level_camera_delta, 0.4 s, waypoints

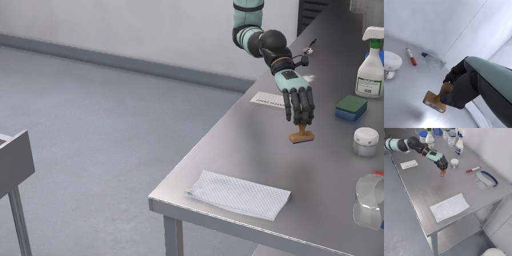R 271 758 1360, 11 91 -41, 24 -42 -87, 23, tips 14 26 125, 22 64 126, 5 65 126, -12 58 122, -30 59 110. Base. Camera 861, -1 50 87, 100 2 0

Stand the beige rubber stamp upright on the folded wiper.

R500492499500500500485t503514496i499490497m500496498r500500500l500500500
